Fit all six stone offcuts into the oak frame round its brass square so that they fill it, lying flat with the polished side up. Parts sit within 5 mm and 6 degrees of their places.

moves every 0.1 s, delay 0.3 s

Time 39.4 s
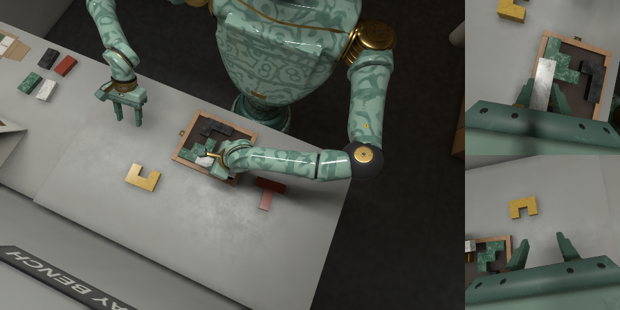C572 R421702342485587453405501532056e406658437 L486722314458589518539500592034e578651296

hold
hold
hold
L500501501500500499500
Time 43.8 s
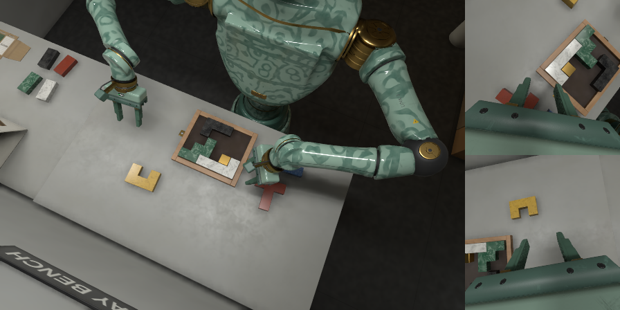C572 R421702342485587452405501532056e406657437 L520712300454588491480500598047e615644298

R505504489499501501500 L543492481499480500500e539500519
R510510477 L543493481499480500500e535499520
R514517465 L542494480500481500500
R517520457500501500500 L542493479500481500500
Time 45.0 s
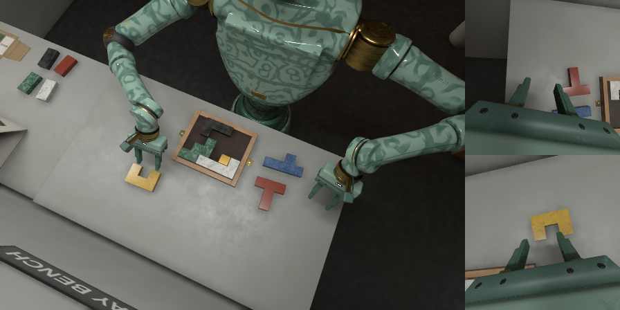C572 R435722309482586452406501535056e416683401 L572703277474587457415500552047e654646324

R500501500
hold
hold
hold
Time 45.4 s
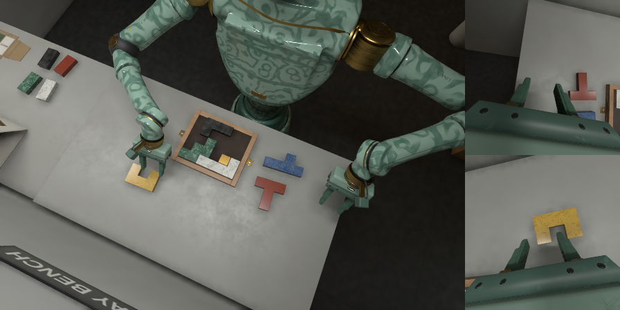C572 R436726307482586451406500535056e417685400 L577702275476587456412500548047e656647327

L499500501
hold
hold
hold
R498510496
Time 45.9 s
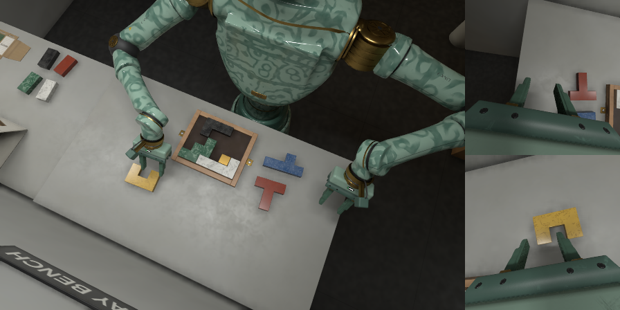C572 R436726307482585451406500535056e417685400 L576702275476587456412500548047e656647326

R497520492499501500500
R497522491
R498517493
R499509497
hold
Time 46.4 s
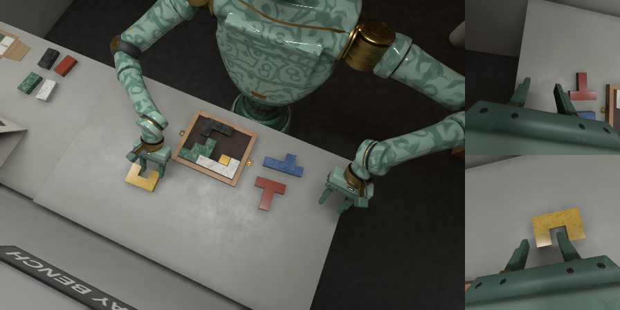C572 R435731305482585451407501536056e419688399 L576702275476587456412500548047e656647326

hold
hold
R500500500500500500460
R500500500500500500460
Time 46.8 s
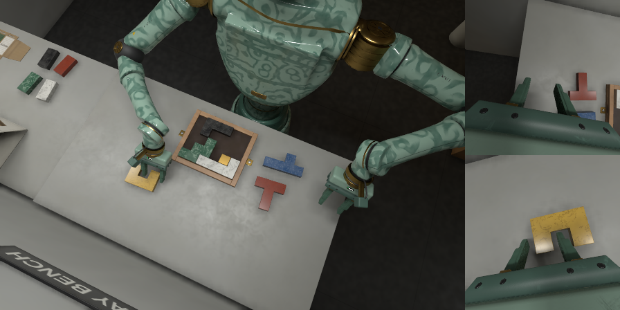C572 R435735304482585451407501536056e420689399 L576702275476587456412500548047e656647326

R500500500500500500460
R500499501500500500490
R500493501500500500490
R500481501500500500490
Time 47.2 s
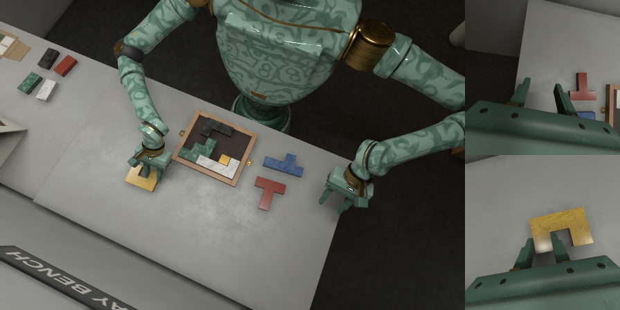C572 R435735303481585451407501536034e420689399 L576702275476587456412500548047e656647326

R504470502499496500500
R512465506500489500500
R520469510500484500500
R526477514500482501500
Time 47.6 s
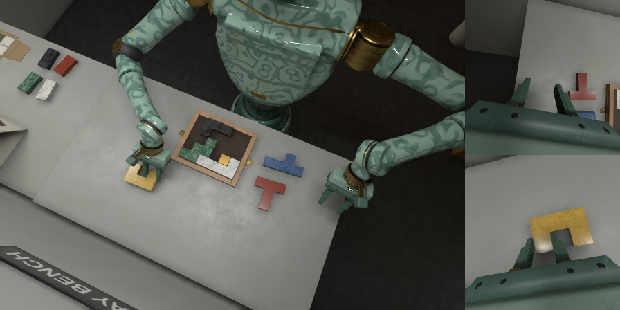C572 R435729304483585450406501534034e419687399 L576702275476587456412500548047e656647326

R531485516500481501500
R534490518500480500500
R535494518500480500500
R536497519500481500500
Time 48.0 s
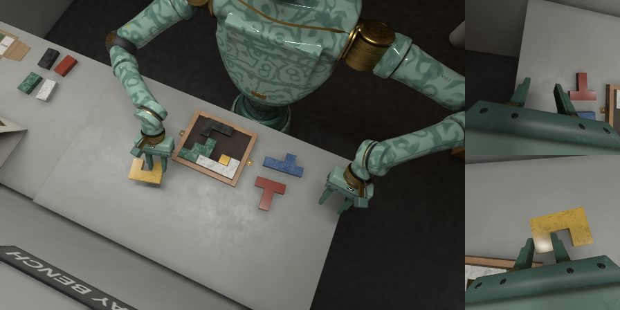C572 R445719309495585448401501510034e415683402 L576702275476587456412500548047e656647326

R536499519500481500500
R536499519500480500500
R535498519499480500500
R535498519499481500500
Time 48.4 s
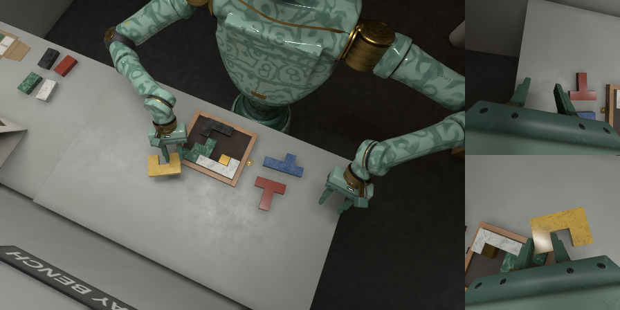C572 R460718317510585449402501482034e415683404 L576702275476587456412500548047e656647326

R535499519500481500500
R535499518500481500500
R535498518500481500500
R535498519500481500500
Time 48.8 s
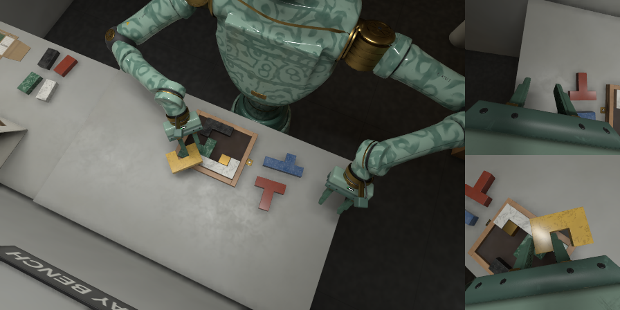C572 R475718325524585454411500455034e415684404 L576702275476587456412500548047e656647326

R534498518499481500500
R535499518499481500500
R535500519499481500500
R535502519500481500500
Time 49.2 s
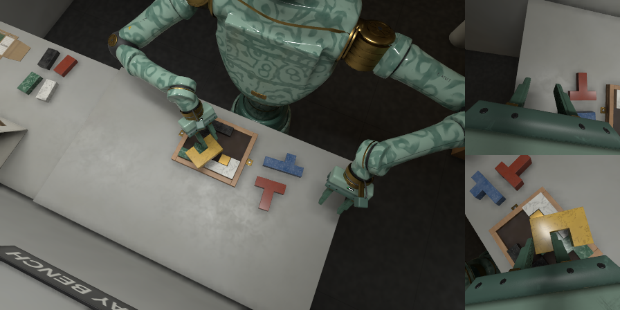C572 R489718333535585462427500432034e417686401 L576702275476587456412500548047e656647326

R532505517500482499500
R528508515500483499500
R521512512499487500500
R512515507499494500500
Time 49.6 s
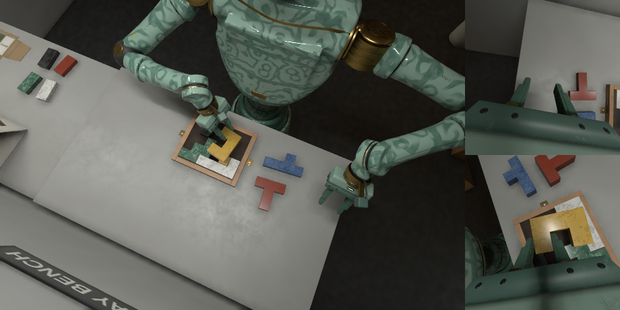C572 R504719340544585473448500415034e422689395 L576702275476587456412500548047e656647326

R505513504
R502506502
hold
hold
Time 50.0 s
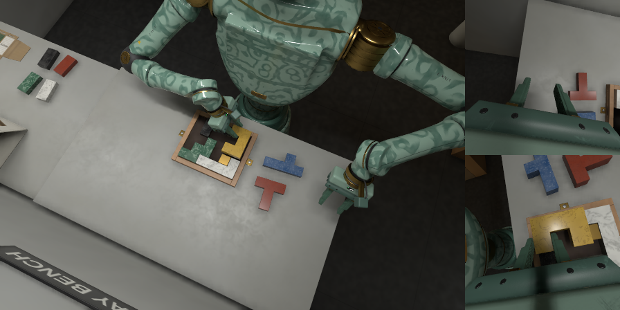C572 R510726343547585478458500409034e425693395 L576702275476587456412500548047e656647326

hold
R499499499499499500500
R500500498498499500500
R500501499
R500501500
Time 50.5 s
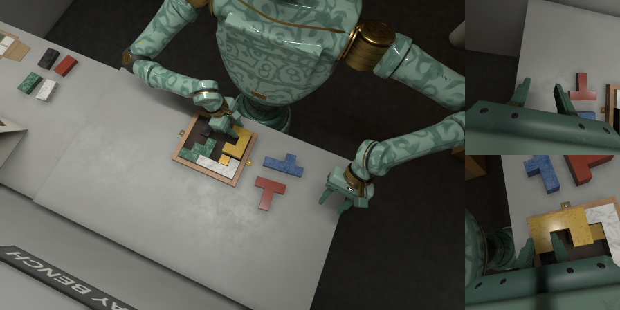C572 R510726344547585478458500409034e425694395 L576702275476587456412500548047e656647326

hold
hold
hold
R500502501500501500500
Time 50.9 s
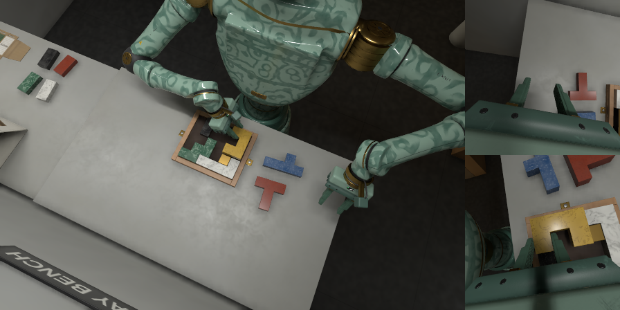C572 R510727343547585478459499409034e425694395 L576702275476587456412500548047e656647326

R500505501
R500506501
R500506500
R500506500
R501506501
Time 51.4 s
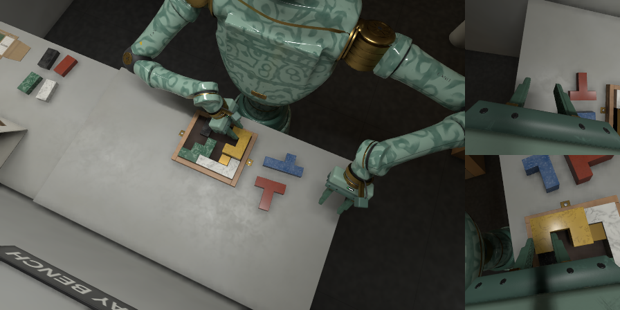C572 R510729343547585478458499409034e426695396 L576702275476587456412500548047e656647326

R501506501
R501506501
hold
R500500500
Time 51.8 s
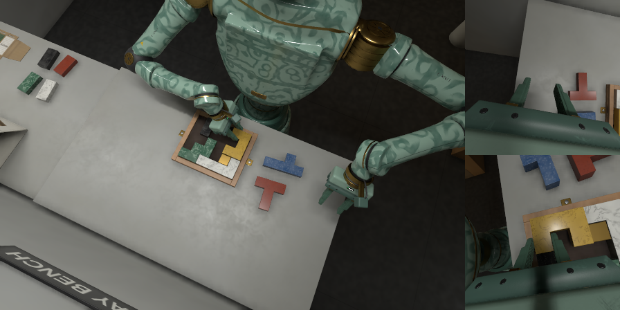C572 R510732343547585478458499409034e426697397 L576702275476587456412500548047e656647326

hold
R500500500
R500501500500500500523
hold
hold
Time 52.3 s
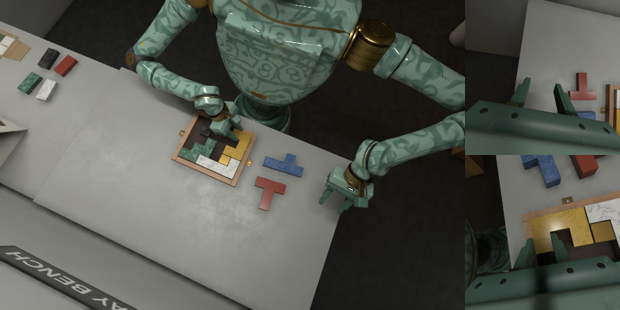C572 R510733343547585478458499409034e427697397 L576702275476587456412500548047e656647326

hold
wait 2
R501488500500500500526
R503476498501500501500
R513469492501499502500
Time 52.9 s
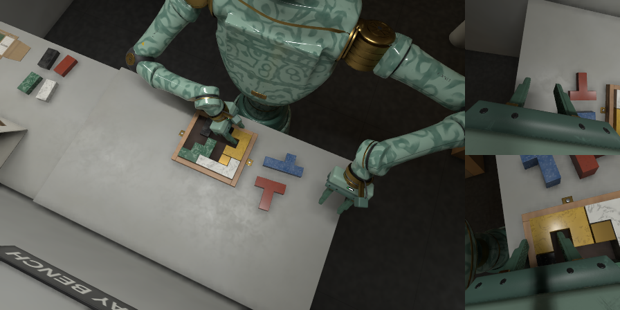C572 R510733343547585478458499409057e427697397 L576702275476587456412500548047e656647326

R525471485501498503500
R534479479502497504500
R540487476502497505500
R542493475501497505500
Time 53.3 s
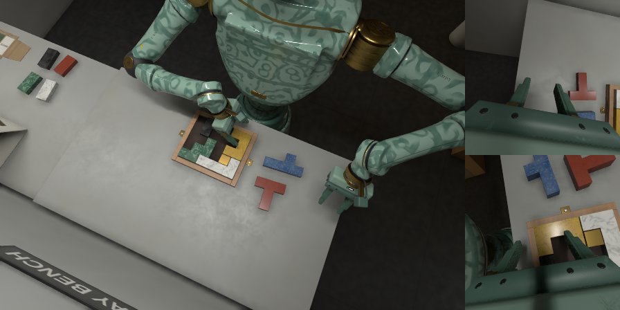C572 R516722340545587479459499409083e430692385 L576702275476587456412500548047e656647326

R543497474501497504500
R543500474501497504500e547494466
R542501475501497504500e548495472
R540504477501497504500
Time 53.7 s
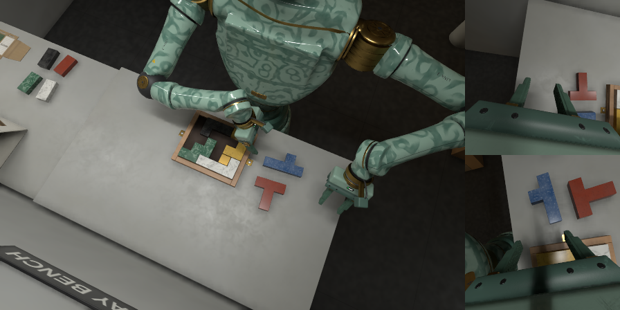C572 R533719330540590484463500407083e446687365 L576702275476587456412500548047e656647326

R535507479501498503500
R525512485500498502500
R515514491499499501500
R506510496
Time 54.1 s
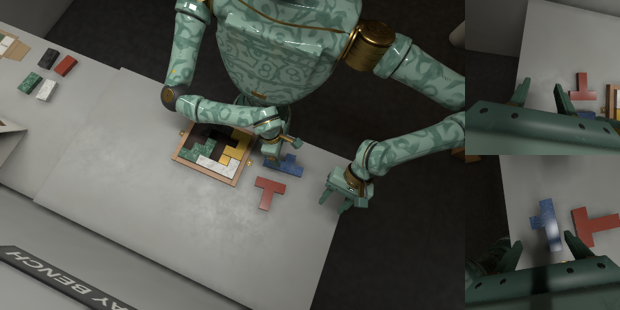C572 R550721320535593488467500405083e466685355 L576702275476587456412500548047e656647326

R501504499500500500500
R500501500500500500500
R500500500
R501502500500500500508
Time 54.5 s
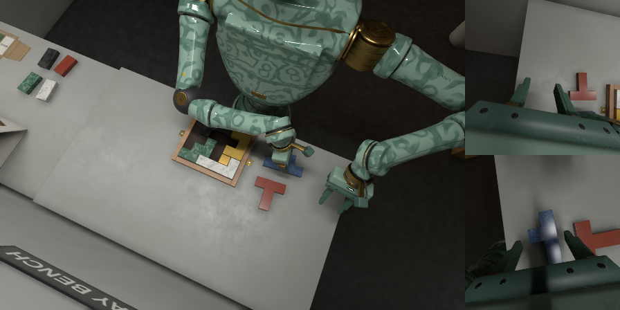C572 R554725317534593488468500405083e471686354 L576702275476587456412500548047e656647326

R503512500
R506522500
R507523500
R505517499
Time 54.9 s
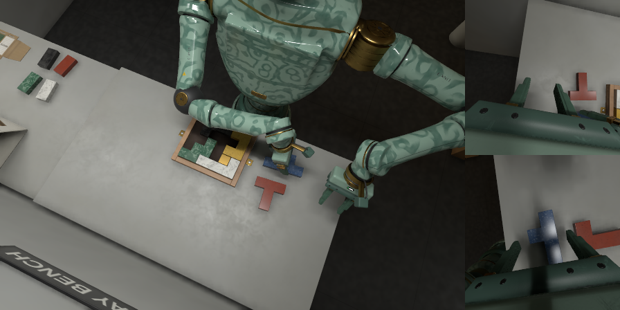C572 R555727317534593488468500405091e472687355 L576702275476587456412500548047e656647326

R502510499
hold
R500500501
hold
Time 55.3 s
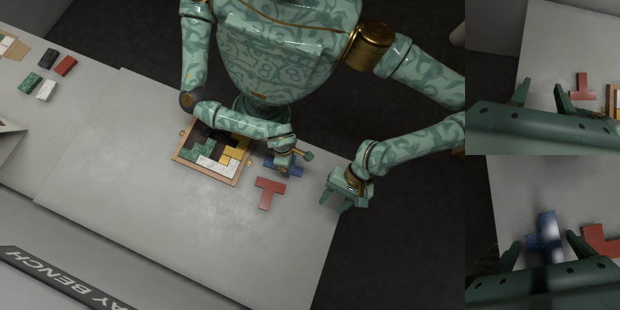C572 R557734317534593489468500405091e475691357 L576702275476587456412500548047e656647326

R500499501499500500460
R500500500499500500460
R500500500500500500460
R500500500500500500490
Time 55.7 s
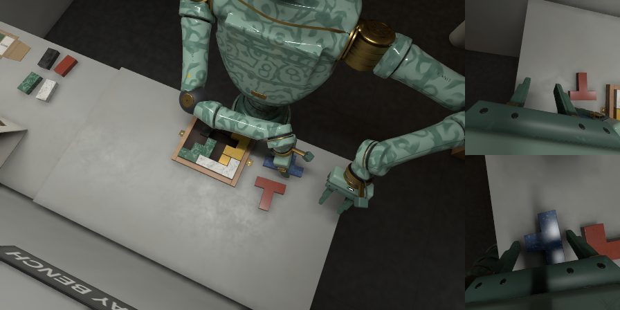C572 R557734317534593488468499405080e474691357 L576702275476587456412500548047e656647326

R500498500500500500490
R499487500500500500490
R498475500500502500500
R492468502500508500500
R485468505500514500500
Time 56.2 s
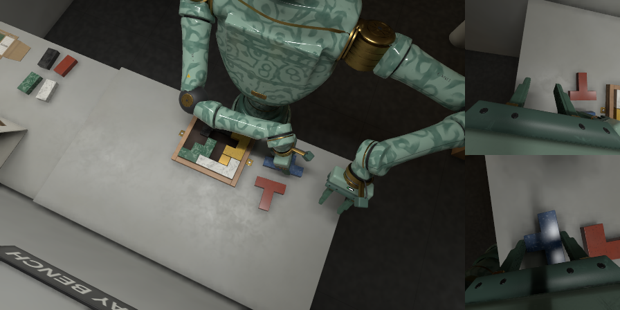C572 R557734317534593488468499405071e474690356 L576702275476587456412500548047e656647326

R477473507500518500500
R471480508500519500500e474492502
R467487509500519500500
R465492510500519500500
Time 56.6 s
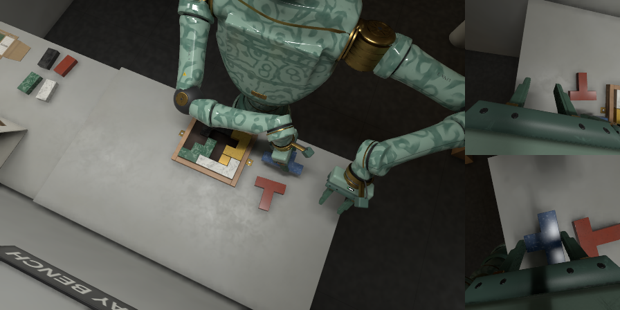C572 R553722318532593483455499411071e468684354 L576702275476587456412500548047e656647326

R464496511501519500500
R464498511501520500500
R464499511500520500500
R464499511500519501500
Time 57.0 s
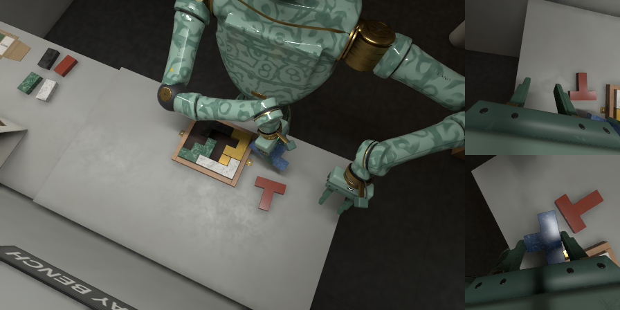C572 R539717322527593475432500426071e455682357 L576702275476587456412500548047e656647326

R464499511500519501500e475496513
R464499510500520500500
R464499510500520500500
R464499510501520500500
